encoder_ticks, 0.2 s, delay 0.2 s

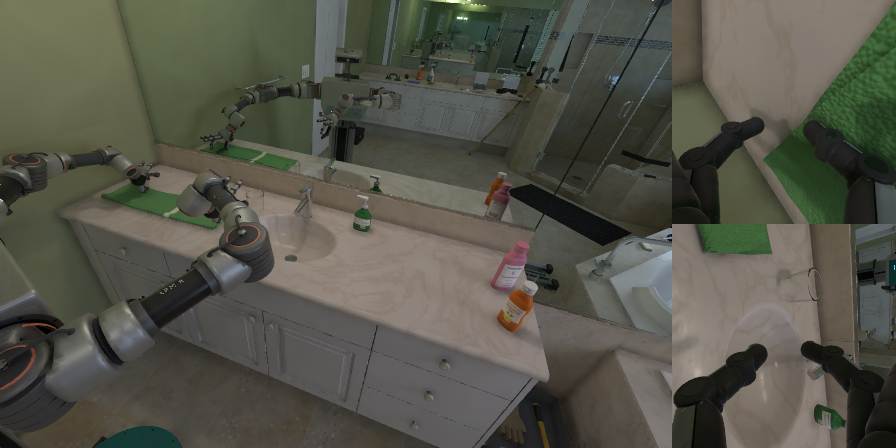R joints 98 13 -92 88 -126 54 -108, 672 107 191, 70 42 -57, 60 9 80, 29, tips 0 -24 145, 23 102 130, 0 22 147, -23 103 129. L joints 90 61 -110 43 -107 40 -138, 691 779 37, 47 53 -71, -52 -48 -71, 33, tips 0 26 145, 23 -102 129, 0 -25 147, -23 -102 129. Torso joints 700. Base. Camera 130 -734 795, 69 45 -57, 59 -80 7
3165,2195,1002,3046,609,2660,820,29,0,-24,145,23,102,130,0,22,147,-23,103,129,3075,2742,794,2536,833,2500,482,33,0,26,145,23,-102,129,0,-25,147,-23,-102,129,700,0,0,2048

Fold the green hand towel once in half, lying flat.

3164,2194,1002,3044,610,2660,818,28,0,-24,145,23,103,129,0,22,147,-23,102,130,3071,2740,795,2532,836,2498,480,41,0,34,146,23,-102,129,0,-25,147,-23,-103,129,700,0,0,2048
